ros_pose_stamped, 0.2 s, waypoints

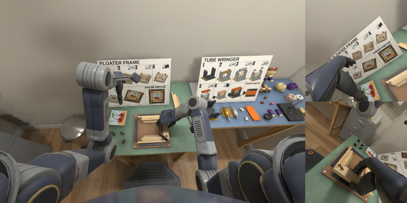R 353 -87 62, 0 5 -100, -4 100 5, 25, tips 15 27 124, 24 68 125, 7 67 125, -10 43 56, -22 41 51. L 448 121 275, 0 0 -100, -100 0 0, 96, tips 15 12 123, 21 -106 124, 4 -106 125, -13 -107 122, -28 -104 102. Base. Camera 103 -3 710, 54 -3 -84, -5 -100 0
right_pose: {position: {x: 0.3529, y: -0.0869, z: 0.0622}, orientation: {x: -0.020, y: 1.000, z: 0.023, w: 0.000}}
right_gripper: {position: 0.0252}
right_thumb: {thumb_x: 0.0150, thumb_y: 0.0273, thumb_z: 0.1242}
right_index: {index_x: 0.0240, index_y: 0.0679, index_z: 0.1252}
right_middle: {middle_x: 0.0067, middle_y: 0.0672, middle_z: 0.1251}
right_ring: {ring_x: -0.0098, ring_y: 0.0428, ring_z: 0.0560}
right_little: {little_x: -0.0217, little_y: 0.0414, little_z: 0.0512}
left_pose: {position: {x: 0.4479, y: 0.1206, z: 0.2753}, orientation: {x: 0.707, y: -0.707, z: -0.001, w: 0.000}}
left_gripper: {position: 0.0960}
left_thumb: {thumb_x: 0.0150, thumb_y: 0.0120, thumb_z: 0.1231}
left_index: {index_x: 0.0211, index_y: -0.1057, index_z: 0.1242}
left_middle: {middle_x: 0.0040, middle_y: -0.1062, middle_z: 0.1253}
left_ring: {ring_x: -0.0126, ring_y: -0.1069, ring_z: 0.1215}
left_little: {little_x: -0.0282, little_y: -0.1044, little_z: 0.1022}
base: {forward: 0.0000, left: 0.0000, turn_left: 0.000}

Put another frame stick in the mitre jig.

right_pose: {position: {x: 0.3511, y: -0.0789, z: 0.0597}, orientation: {x: -0.021, y: 1.000, z: 0.022, w: -0.001}}
right_gripper: {position: 0.0102}
right_thumb: {thumb_x: 0.0168, thumb_y: 0.0421, thumb_z: 0.1198}
right_index: {index_x: 0.0228, index_y: 0.0610, index_z: 0.1235}
right_middle: {middle_x: 0.0063, middle_y: 0.0593, middle_z: 0.1224}
right_ring: {ring_x: -0.0100, ring_y: 0.0431, ring_z: 0.0558}
right_little: {little_x: -0.0209, little_y: 0.0405, little_z: 0.0520}
left_pose: {position: {x: 0.4480, y: 0.1203, z: 0.2753}, orientation: {x: 0.707, y: -0.707, z: -0.001, w: 0.000}}
base: {forward: -0.0002, left: 0.0002, turn_left: 0.000}
